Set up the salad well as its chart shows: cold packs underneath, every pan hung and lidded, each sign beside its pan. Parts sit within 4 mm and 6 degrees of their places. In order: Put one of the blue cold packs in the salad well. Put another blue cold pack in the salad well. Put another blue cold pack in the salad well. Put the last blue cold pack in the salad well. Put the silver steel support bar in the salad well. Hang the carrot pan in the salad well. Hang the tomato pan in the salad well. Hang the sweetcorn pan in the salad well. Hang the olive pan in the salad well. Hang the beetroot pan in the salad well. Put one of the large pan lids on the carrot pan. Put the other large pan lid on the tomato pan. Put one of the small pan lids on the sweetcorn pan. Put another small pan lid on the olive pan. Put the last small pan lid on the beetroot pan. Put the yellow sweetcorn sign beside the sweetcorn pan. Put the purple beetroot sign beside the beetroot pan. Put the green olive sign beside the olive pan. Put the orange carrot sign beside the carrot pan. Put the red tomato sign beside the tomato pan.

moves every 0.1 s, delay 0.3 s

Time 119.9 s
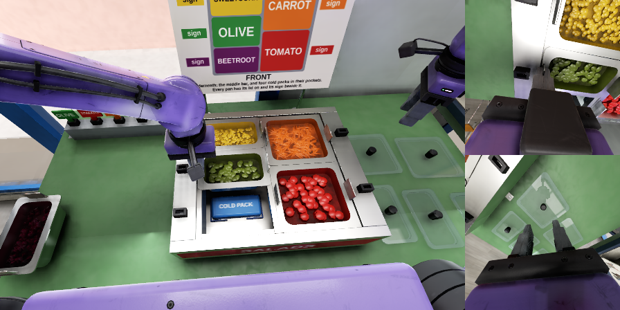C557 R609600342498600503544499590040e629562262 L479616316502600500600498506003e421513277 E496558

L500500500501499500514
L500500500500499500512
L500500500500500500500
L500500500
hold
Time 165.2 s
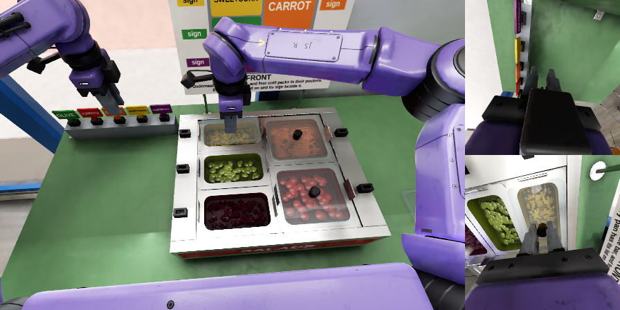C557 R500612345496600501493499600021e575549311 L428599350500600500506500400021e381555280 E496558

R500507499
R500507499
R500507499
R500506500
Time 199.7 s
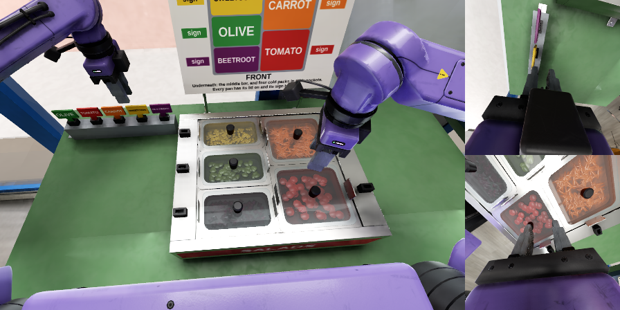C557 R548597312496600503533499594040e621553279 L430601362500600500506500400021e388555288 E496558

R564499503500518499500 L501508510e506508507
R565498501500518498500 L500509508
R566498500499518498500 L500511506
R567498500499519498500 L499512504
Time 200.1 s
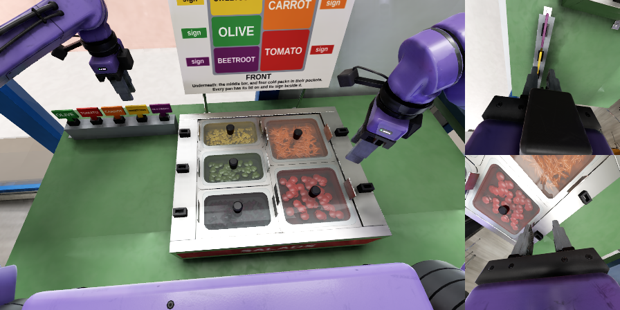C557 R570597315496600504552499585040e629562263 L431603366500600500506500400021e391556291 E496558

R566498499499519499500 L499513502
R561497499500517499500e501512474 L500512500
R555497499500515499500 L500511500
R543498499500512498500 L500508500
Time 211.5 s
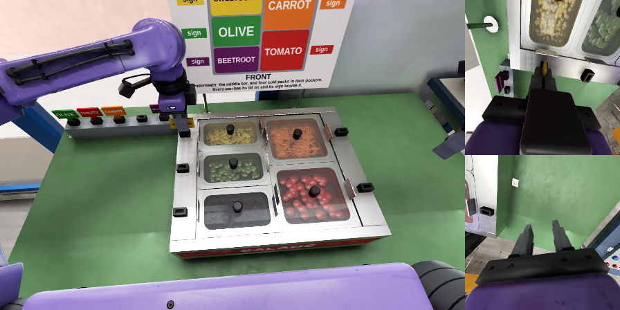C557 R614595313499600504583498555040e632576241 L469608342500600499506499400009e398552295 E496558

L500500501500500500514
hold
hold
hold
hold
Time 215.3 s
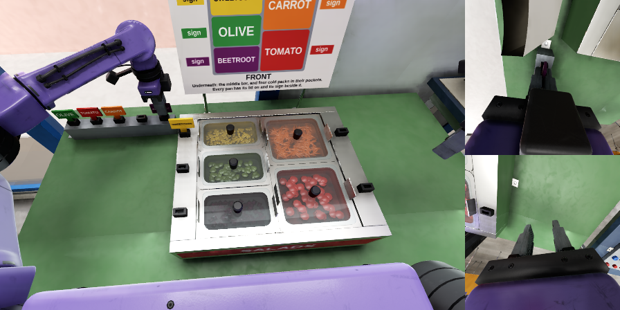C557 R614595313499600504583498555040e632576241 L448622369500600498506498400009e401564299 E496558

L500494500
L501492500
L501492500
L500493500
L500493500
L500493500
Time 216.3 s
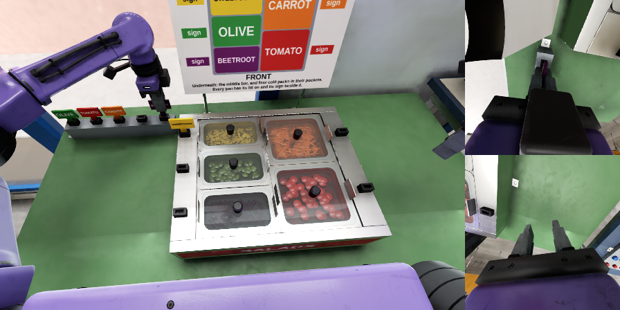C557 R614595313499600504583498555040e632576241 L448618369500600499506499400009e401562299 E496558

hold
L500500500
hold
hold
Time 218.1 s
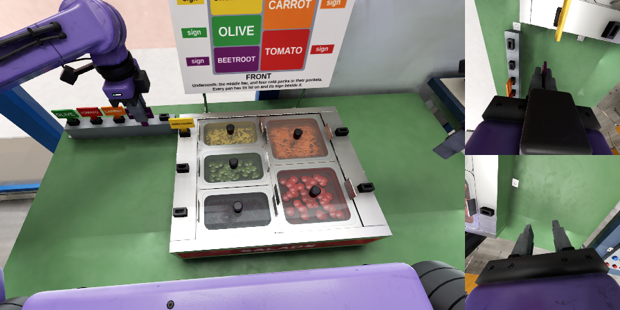C557 R615595313499600504583498555040e632576241 L445601341500600500506500400009e384552282 E496558

L514497441e488497480
L515498441
L518499443
L523499445
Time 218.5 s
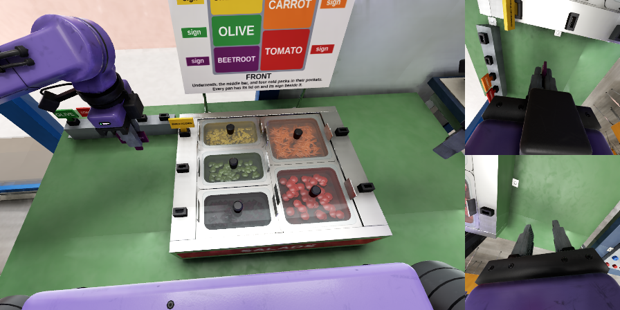C557 R615595313499600504583498555040e632576241 L447598321500600500506500400009e378550273 E496558

L531500451e508486506
L541500461
L546502471
L545504480
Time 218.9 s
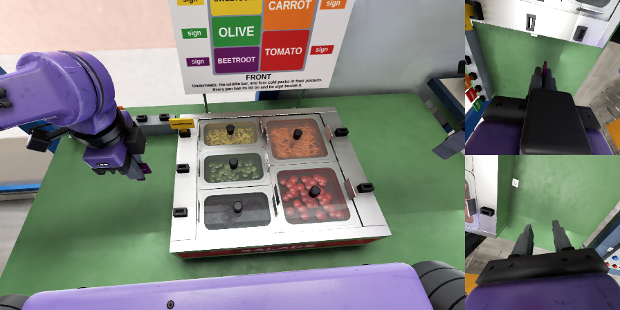C557 R615595313499600504583498555040e632576241 L454598299500600499506499400009e376548268 E496558

L535509486e526489526
L521512492
L509512496
L502507499
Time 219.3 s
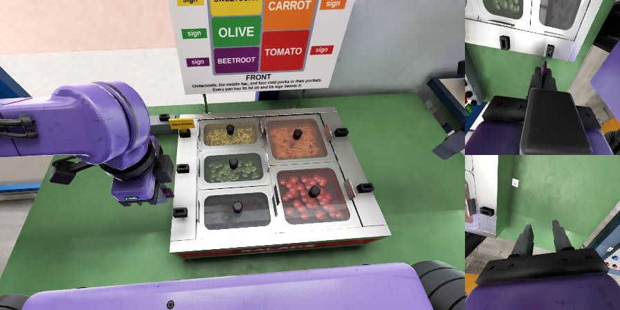C557 R614595313499600504583498555040e632576241 L469599289499600499506499400009e386540278 E496558

hold
hold
hold
hold
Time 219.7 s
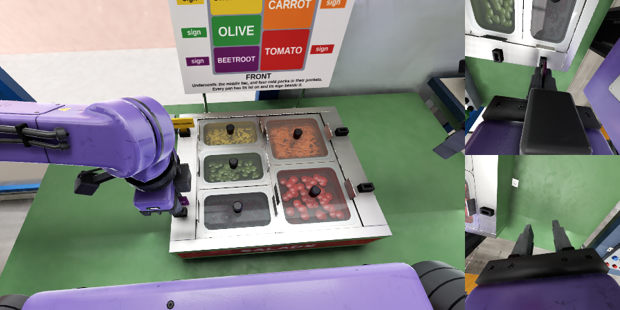C557 R615595313499600504583498555040e632576241 L472602287500600498506498400009e388541280 E496558

L500501501
L501502501
L501503500
L501505500
L500506500
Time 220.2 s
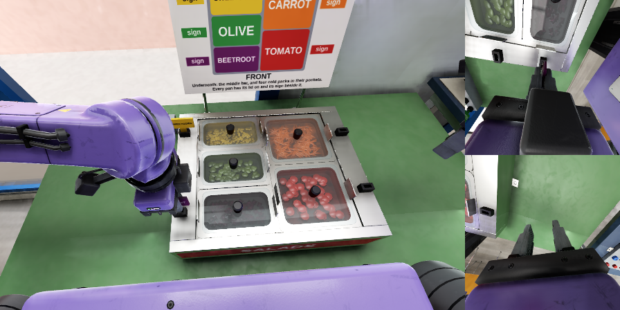C557 R614595313499600504583498555040e632576241 L472602288500600499506498400009e388541281 E496558

L499507500
L499507500
L500507499
L500507499
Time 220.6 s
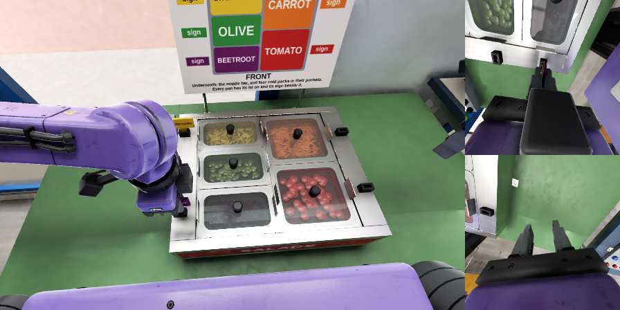C557 R614595313499600504583498555040e632576241 L473603288500600498506498400009e388541281 E496558

L500507500
L499507500
L499507500
L499507500
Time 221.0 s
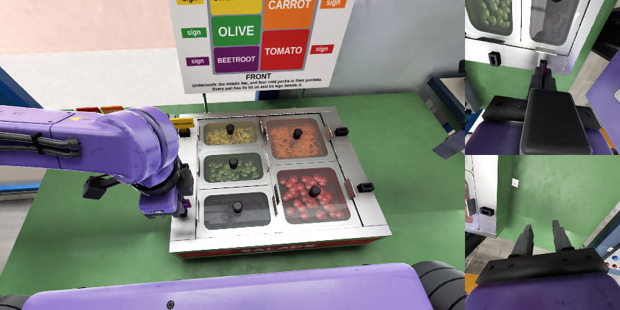C557 R614595313499600504583498555040e632576241 L473606288500600498506498400009e388542282 E496558

hold
L500503500
L500500500
hold
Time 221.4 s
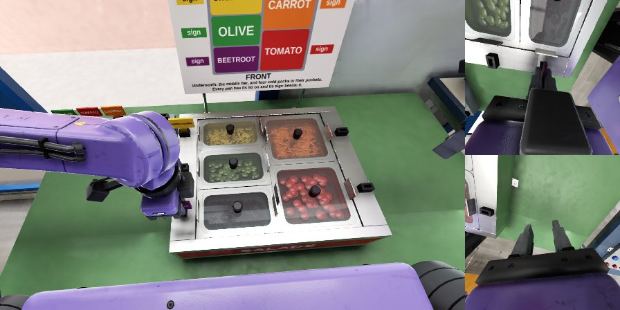C557 R614595313499600504583498555040e632576241 L473608288501600498506498400009e388543282 E496558

hold
hold
hold
hold
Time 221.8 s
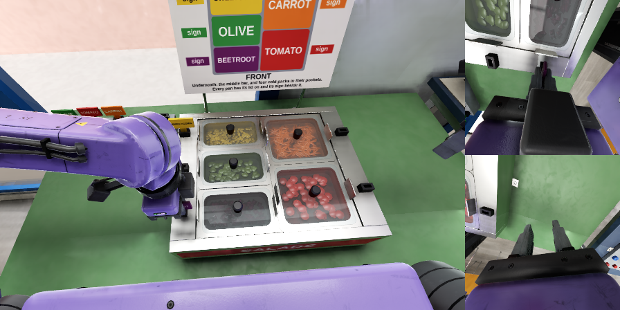C557 R614595313499600504583498555040e632576241 L473608288500600498506498400009e388543283 E496558

L499500500500499500514
hold
hold
hold
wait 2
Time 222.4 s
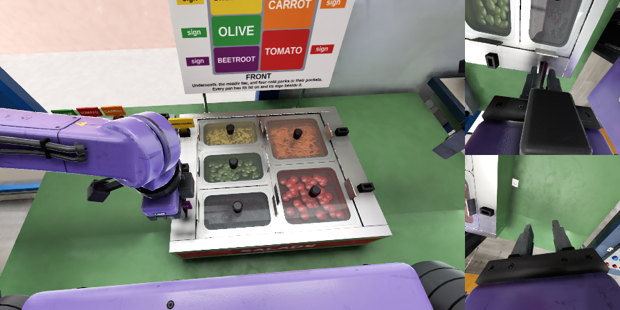C557 R614595313499600504583498555040e632576241 L472608288500600498507498400023e388543282 E496558

L500495500
L500486500501500500500
L497474502
L492464505
L479467511501500500500e482498477
L462480518
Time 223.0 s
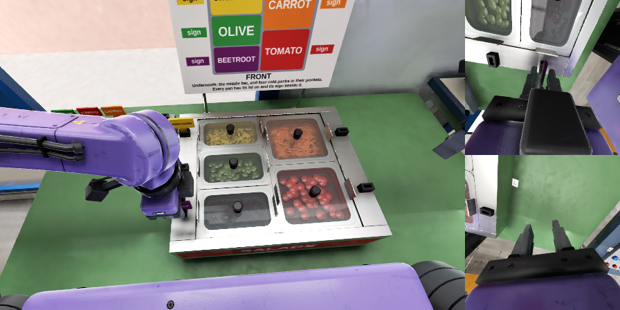C557 R614595313499600504583498555040e632576241 L472607288500600499507499400023e388542282 E496558

L449493525
L444500530
L445503533
L447505536e480528477
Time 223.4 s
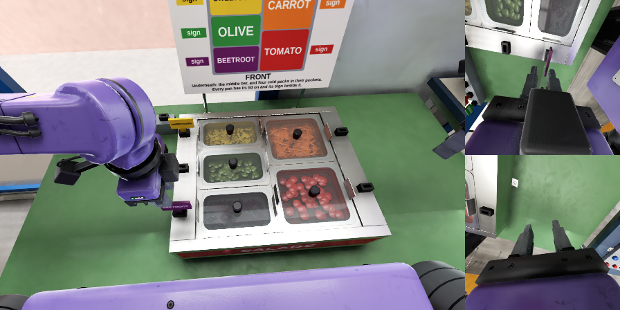C557 R614595313499600504583498555040e632576241 L466596291501600500507500400023e382541274 E496558

L449506539
L449507541
L449507542
L450506543
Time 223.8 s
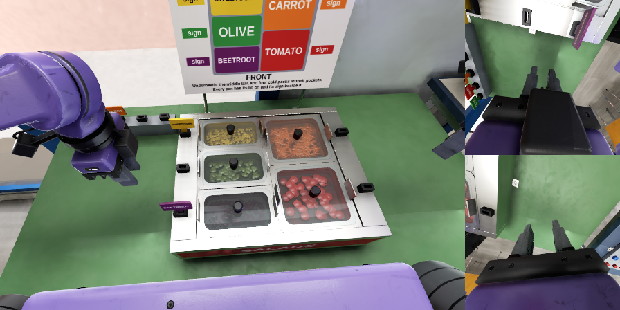C557 R615595313499600504583498555040e632576241 L448596302501600500507500400023e372551263 E496558

L451506543
L450506542
L449506541
L448505542e502507508
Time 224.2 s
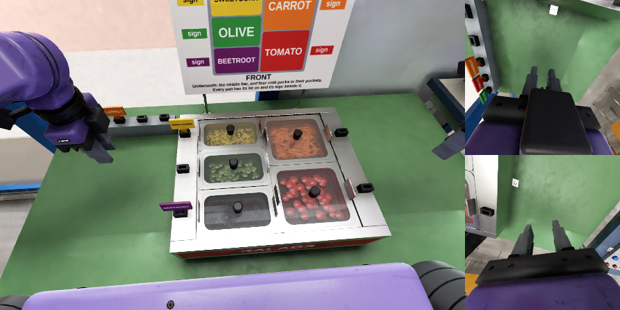C557 R615595313499600504583498555040e632576241 L429599319501600500507500400023e369557259 E496558

L448505543
L448505544
L448505543
L449505542
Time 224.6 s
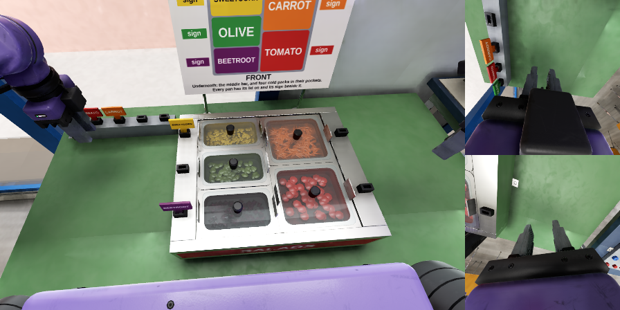C557 R614595313499600504583498555040e632576241 L414600331501600499507499400023e369559261 E496558

L450505542
L450506544
L453513542
L460527536e517513530
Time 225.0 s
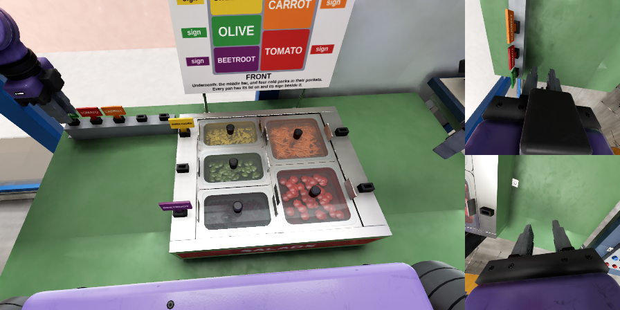C557 R614595313499600504583498555040e632576241 L396601346501600499507499400023e372559267 E496558

L472539525
L484546513
L493542505
L498534501
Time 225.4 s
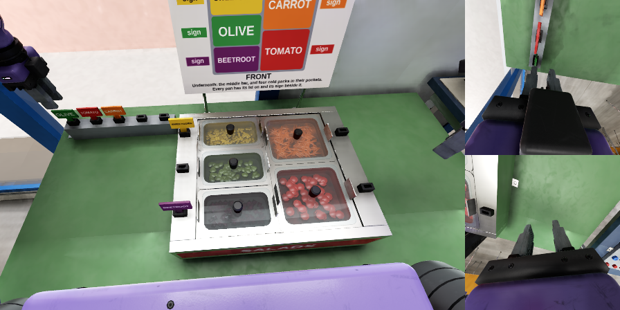C557 R614595313499600504583498555040e632576241 L381605361501600499507499400023e378559277 E496558

L500522500
hold
hold
hold
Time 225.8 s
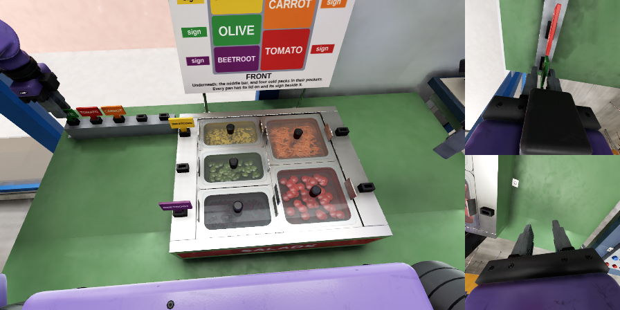C557 R615594313499600504583498555040e632576241 L377620364501600500507500400023e379565280 E496558

hold
L503501499
L505501499500501500478
L505501499
hold
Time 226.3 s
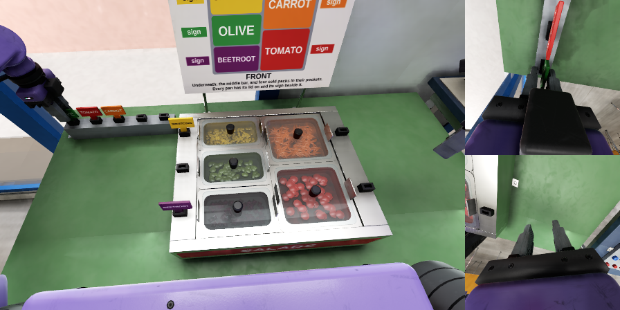C557 R614594313499600504583498555040e632576241 L377622364500600500507500400023e379566280 E496558

hold
hold
hold
hold
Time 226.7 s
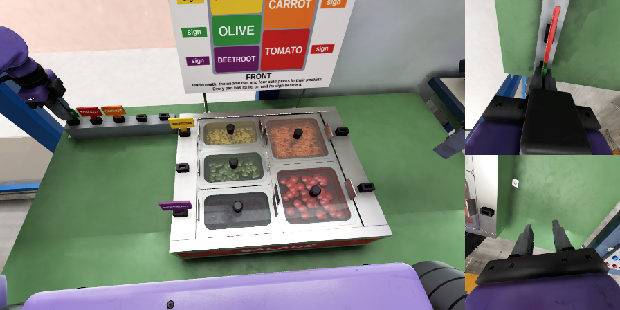C557 R615594313499600504583498555040e632576241 L378622364500600500506500400009e379565280 E496558

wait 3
L502499500
L502497500
L502494499
L503492499
L503491499
L502491500
L502491500
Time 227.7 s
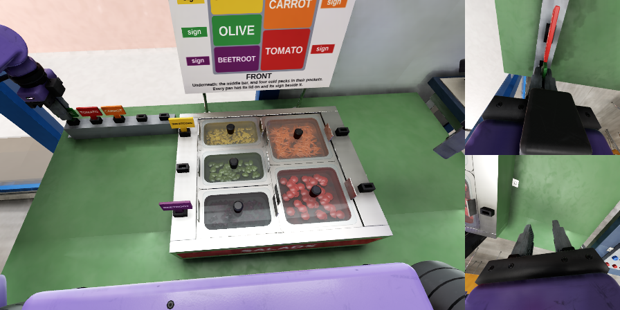C557 R615594313499600504583498555040e633576241 L378621363500600500506500400009e379565279 E496558

L502492500
L502492500
L502492500
L500493500
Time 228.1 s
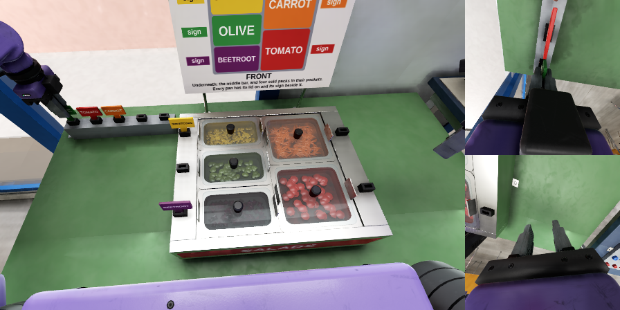C557 R615594313499600504583498555040e632576241 L378618363500600500506500400009e379564279 E496558

hold
hold
hold
L500490499
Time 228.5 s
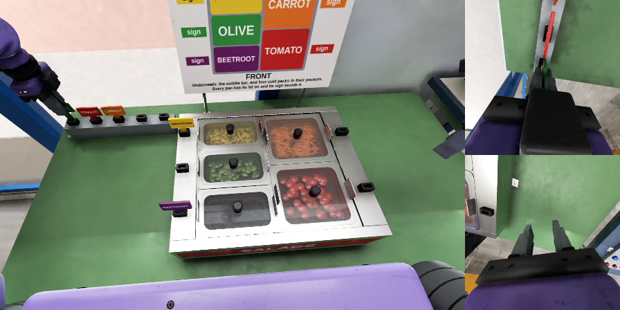C557 R614595313499600504583498555040e632576241 L378616363500600500506500400009e379563279 E496558

L501480497
L507469492500499500500e497492494
L516466486
L529472479
L539482472499500500500
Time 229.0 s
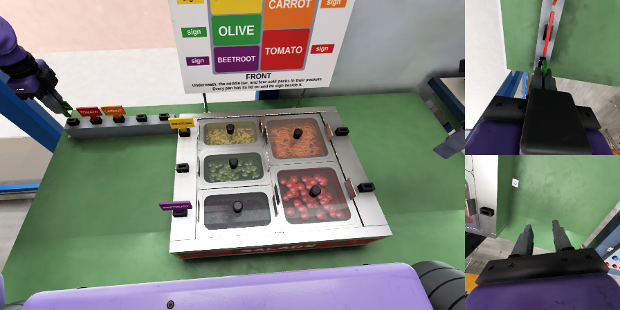C557 R615594313499600504583498555040e632576241 L378613363500600500506500400009e379562279 E496558

L545491467
L547494464
L548495464
L549496463e492500484
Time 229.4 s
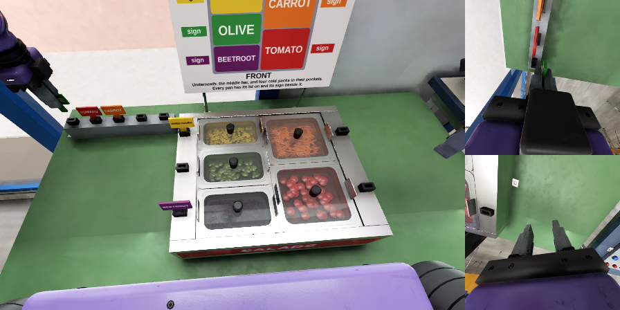C557 R614594313499600504583498555040e632575241 L386603357500600501507501400009e376559274 E496558

L550496463
L551495462
L551495462
L551496463
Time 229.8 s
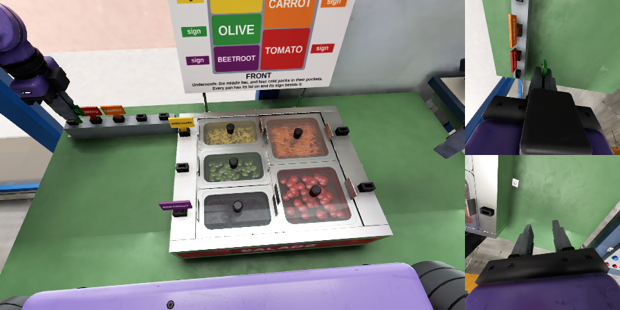C557 R615594313499600504583498555040e632575241 L402601345500600501507501400009e372558266 E496558

L551495464
L551494465e503492504
L551494467
L553495471
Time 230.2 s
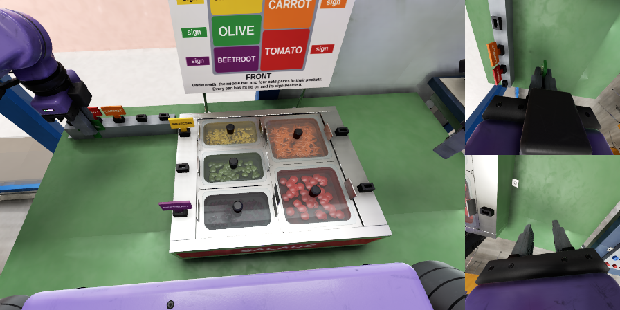C557 R614595313499600504583498555040e632576241 L422600330500600501507501400009e371556263 E496558

L556497477
L559499482e522482530
L561501489
L561502494
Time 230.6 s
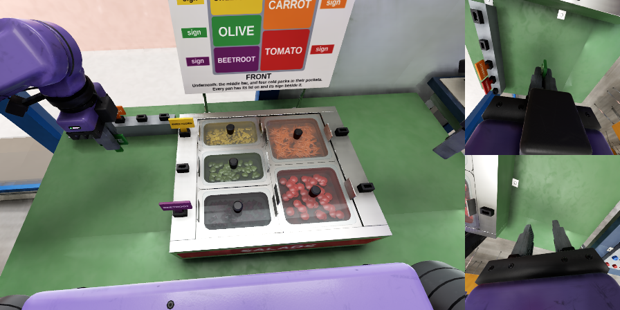C557 R615595313499600504583498555040e632576241 L437598320500600500507500400009e373553266 E496558

L556503498e534485536
L548505500
L532509500
L517512499
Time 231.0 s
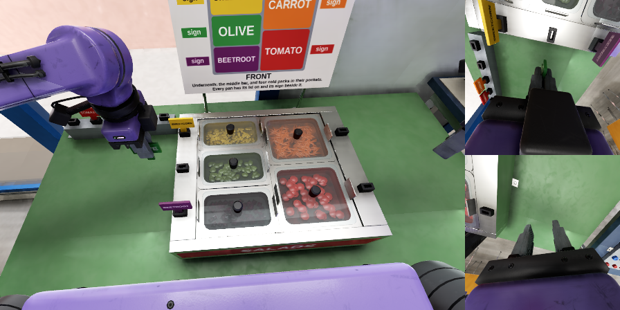C557 R614595313499600504583498555040e632576241 L457598315499600500507500400009e382546277 E496558

L505510499
L501506499
hold
hold
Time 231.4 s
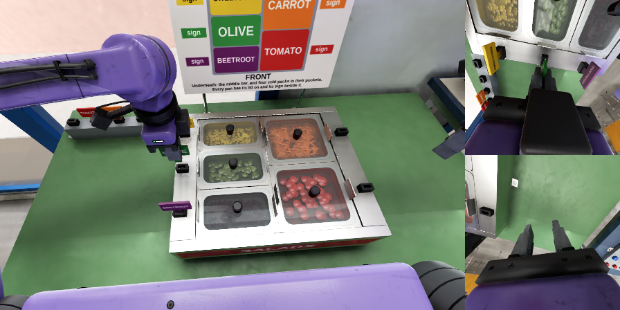C557 R614595313499600504583498555040e632576241 L470600315500600500507500400009e390544285 E496558

hold
hold
L500500498
L500500497
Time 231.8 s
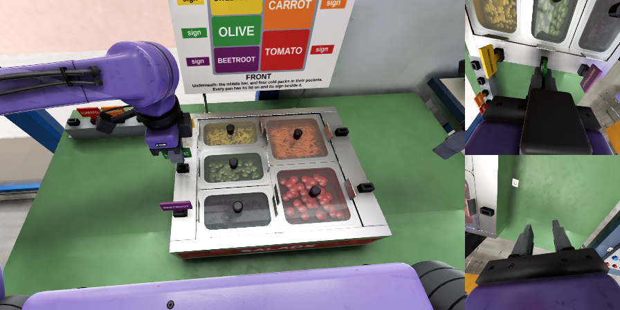C557 R614595313499600504583498555040e632576241 L470602315500600500507500400009e391544286 E496558

hold
L500501499
L500503500
L500505500
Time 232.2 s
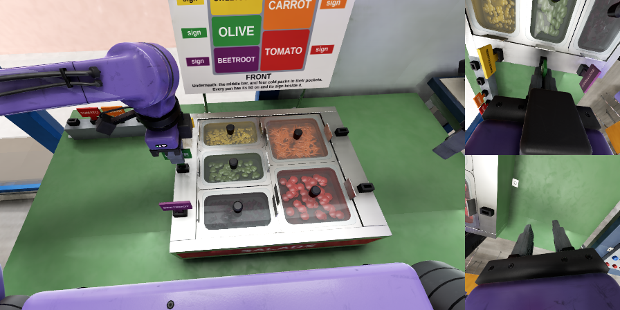C557 R614595313499600504583498555040e632576241 L470602314500600500507500400009e391544285 E496558

L500506499
L500506499
L500507500
L500507500
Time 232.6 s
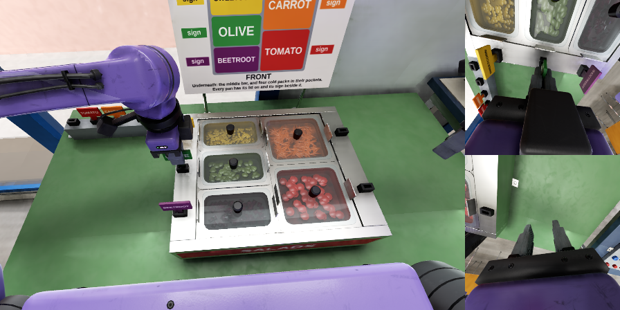C557 R614595313499600504583498555040e632576241 L471603314500600500507500400009e390545286 E496558

L500507500
L500507500e499507502
L500507500
L500506500
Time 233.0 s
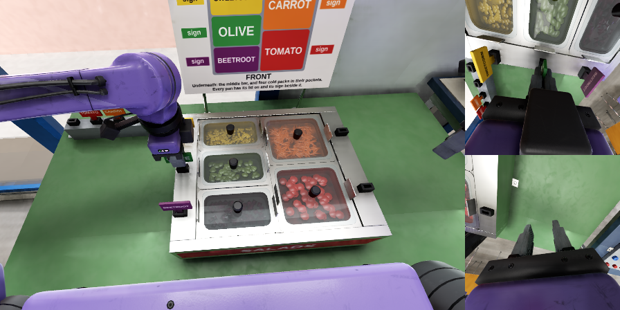C557 R614595313499600504583498555040e632576241 L471606314500600500507500400009e390546286 E496558

L500506500
L500505499
L500504499
L500500500
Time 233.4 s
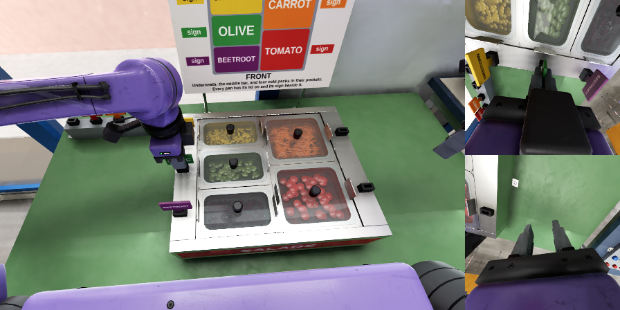C557 R614595313499600504583498555040e632576241 L471608314500600500507500400009e390547287 E496558

hold
hold
hold
hold
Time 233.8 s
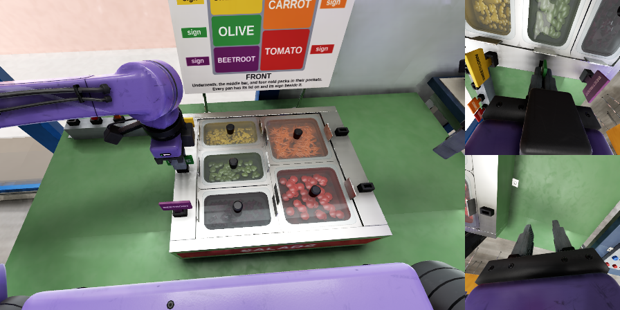C557 R614595313499600504583498555040e632576241 L471608314500600500507500400009e390548287 E496558

hold
L500500500500500500515
L500500500500500500514
hold
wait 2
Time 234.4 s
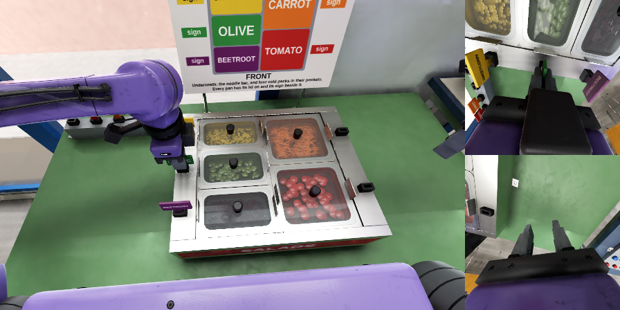C557 R614595313499600504583498555040e632576241 L471608314500600500507500400023e390547287 E496558

hold
L500498500
L500490500
L499479500
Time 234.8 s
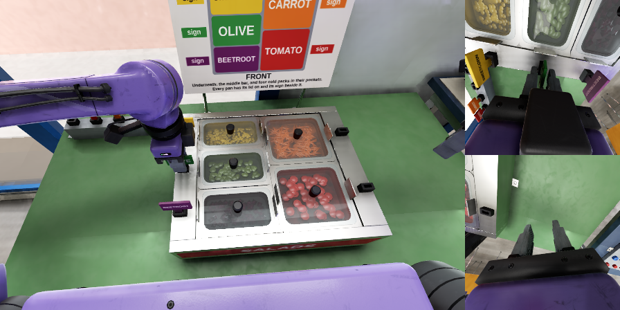C557 R614595313499600504583498555040e632576241 L471608314500600500507500400023e390547287 E496558

L494468503500501500500
L486463508
L470473516499501500500e486499484
L456486524
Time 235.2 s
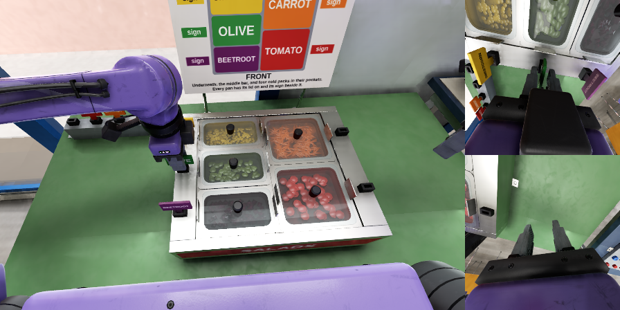C557 R614595313499600504583498555040e632576241 L471604314500600500507500400023e390544285 E496558

L447498531
L445503537
L448506541e486517492
L452507543
